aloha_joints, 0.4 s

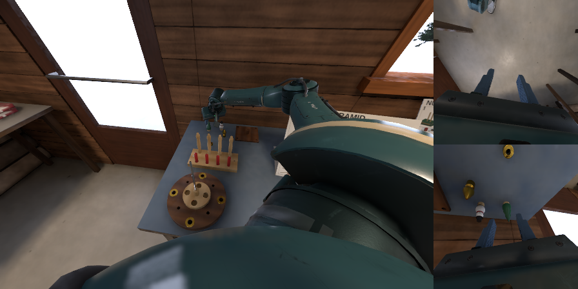R joints 81 61 -98 74 -112 51 -134, 596 -485 95, 46 -20 -87, 38 92 -1, 44. L joints 25 106 -16 110 107 -94 26, 328 469 285, 0 0 -100, -20 98 0, 50. Torso joints 394. Base. Head -43 43. Camera 90 -56 546, 53 -49 -69, -68 -73 0
[0.434, 1.846, -0.287, 1.921, 1.866, -1.634, 0.458, 0.45, 1.420, 1.061, -1.717, 1.285, -1.956, 0.889, -2.335, 0.40, 0.394, 0.000, 0.000, 0.000, -0.749, 0.758]

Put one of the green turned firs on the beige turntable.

[0.432, 1.845, -0.285, 1.920, 1.865, -1.635, 0.459, 0.45, 1.405, 1.046, -1.715, 1.257, -1.948, 0.865, -2.342, 0.40, 0.394, 0.000, 0.000, 0.000, -0.749, 0.758]
